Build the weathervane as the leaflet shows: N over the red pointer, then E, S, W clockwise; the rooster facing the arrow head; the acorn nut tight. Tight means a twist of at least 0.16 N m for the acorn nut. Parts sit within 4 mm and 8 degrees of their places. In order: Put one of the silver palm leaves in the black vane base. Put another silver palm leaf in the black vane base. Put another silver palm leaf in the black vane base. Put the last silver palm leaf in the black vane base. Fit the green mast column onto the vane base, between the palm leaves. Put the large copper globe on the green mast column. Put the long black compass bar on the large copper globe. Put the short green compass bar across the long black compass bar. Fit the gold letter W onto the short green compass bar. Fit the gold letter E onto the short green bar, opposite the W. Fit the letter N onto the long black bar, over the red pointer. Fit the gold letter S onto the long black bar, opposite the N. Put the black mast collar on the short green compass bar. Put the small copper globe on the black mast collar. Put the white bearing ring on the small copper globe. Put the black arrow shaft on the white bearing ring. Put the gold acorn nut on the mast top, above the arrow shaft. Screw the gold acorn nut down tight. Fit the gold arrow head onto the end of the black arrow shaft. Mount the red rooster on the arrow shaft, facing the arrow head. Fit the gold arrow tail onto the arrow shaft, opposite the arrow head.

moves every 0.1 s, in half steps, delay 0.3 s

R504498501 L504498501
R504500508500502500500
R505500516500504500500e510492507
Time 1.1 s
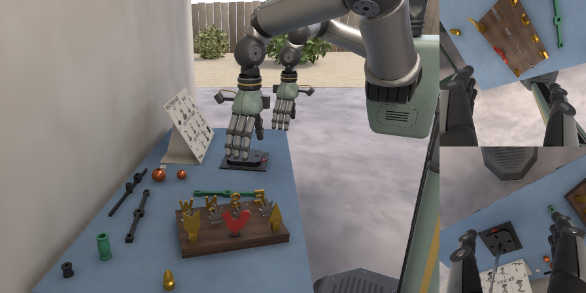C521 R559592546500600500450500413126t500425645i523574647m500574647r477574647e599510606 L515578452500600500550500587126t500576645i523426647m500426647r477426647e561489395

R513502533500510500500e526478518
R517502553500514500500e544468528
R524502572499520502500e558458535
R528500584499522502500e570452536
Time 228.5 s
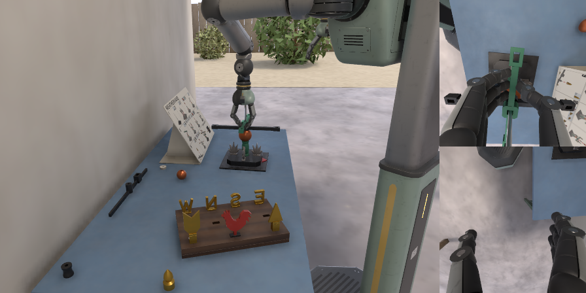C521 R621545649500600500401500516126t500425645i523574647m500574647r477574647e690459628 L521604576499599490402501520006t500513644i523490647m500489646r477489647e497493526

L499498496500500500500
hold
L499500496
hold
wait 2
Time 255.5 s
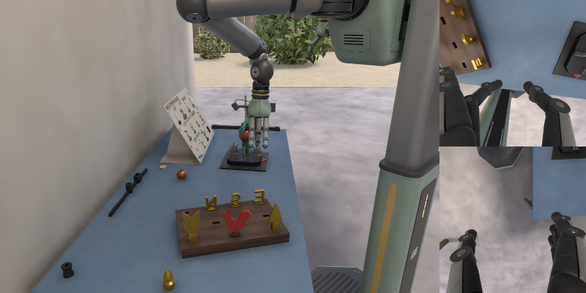C521 R621544649500600500401500516126t500425645i523574647m500574647r477574647e690460629 L528604515494600494505506600037t500528645i523401632m500474646r477398629e482495482

L498540420499480510500e515542425
L498546420499482510500e518536422
L498546432500486508500e518526430
L497544449e517516445
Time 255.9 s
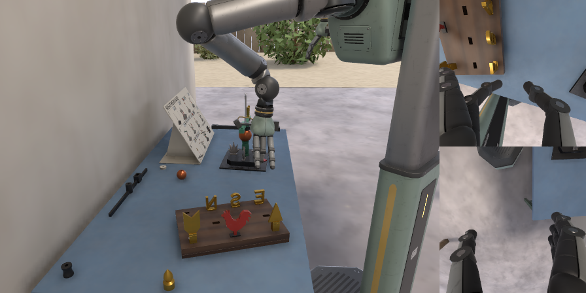C521 R621544649500600500401500517126t500425645i523574647m500574647r477574647e690459629 L527614497487599492487507599037t500528645i523401632m500474646r477398629e484506465

L500536466500498500500
L502522482
L500512492
L501506496
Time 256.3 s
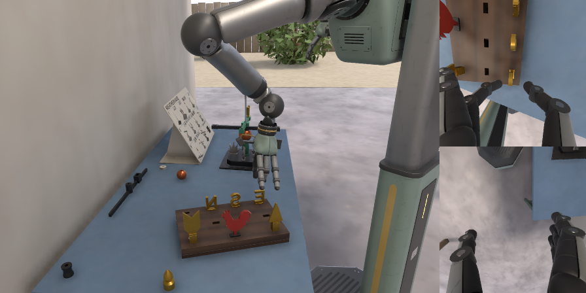C521 R621544649500600500401500517126t500425645i523574647m500574647r477574647e690459629 L527623486484598490481507598037t500528645i523401632m500474646r477398629e488510453

hold
hold
hold
hold
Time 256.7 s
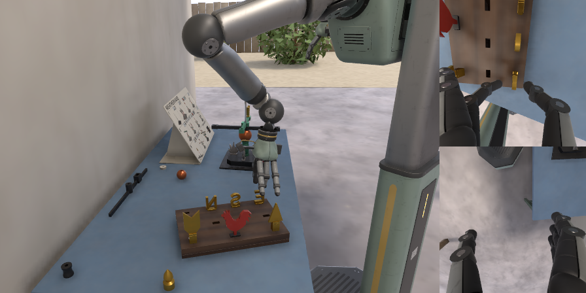C521 R621544649500600500401500516126t500425645i523574647m500574647r477574647e690459629 L527625485485598490481507598037t500528645i523401632m500474646r477398629e488510452

L502498501
L503500503
hold
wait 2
Lt500499500
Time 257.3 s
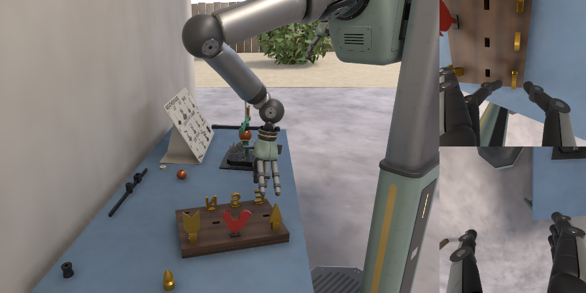C521 R621544649500600500401500516126t500425645i523574647m500574647r477574647e690459629 L527625485485598490481506598037t500528645i523401632m500474646r477398629e488510452

L503504499
L503510499
L501512498
L501510498t500499500i500497497m500501500
L503510499t500495499i500498498m500507498r500501501
L503510499t500499500i500497497m500501500r500500499
